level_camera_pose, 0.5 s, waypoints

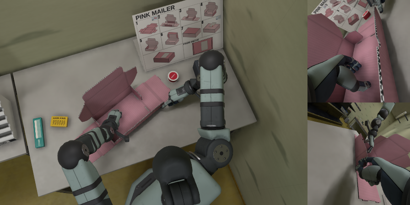R 92 1319 455, -23 97 -7, -93 -24 -29, 0, tips 27 66 80, 24 93 101, 4 34 54, -9 32 50. L -161 1328 362, 0 100 1, -15 1 -99, 45, tips 13 -10 105, 18 -68 105, 4 -68 105, -10 -69 102. Base. Camera 2143, 0 95 33, 100 0 0
R523830364477597493407476471000t500500500i500500500m500500500r500500500 L460832341500600501485501401045t500500500i500500500m500500500r500500500 B500500500

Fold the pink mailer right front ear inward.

R517829370477597492408475469000i500499501 L460834341501600503485503401029t501488499i500501500m499500500
